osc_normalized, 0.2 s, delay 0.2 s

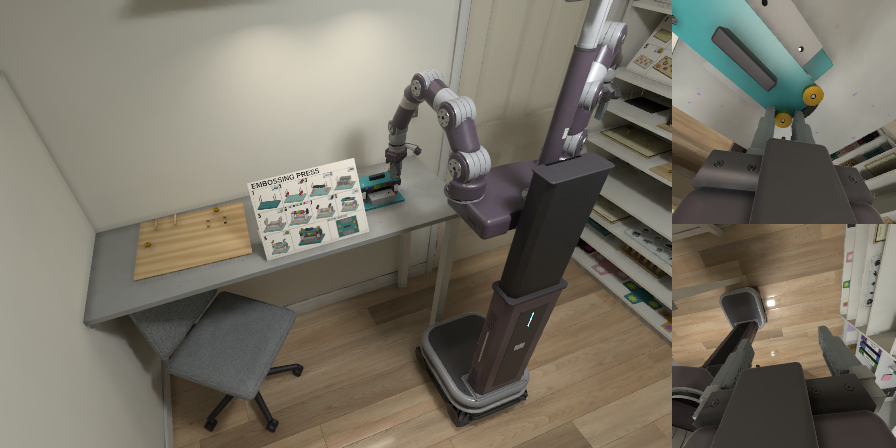R 229 -470 328, 0 0 -100, 0 -100 0, 94. L 468 230 115, 0 0 -100, 57 -82 0, 27. Base. Camera -843 915 1094, 73 -22 -65, -34 -94 -5

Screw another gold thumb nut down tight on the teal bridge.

[0.000, 0.000, 0.000, 0.000, 0.000, 0.000, -0.99, -0.002, -0.003, -0.002, 0.001, -0.009, 0.000, 0.56, 0.000, 0.000, 0.000]
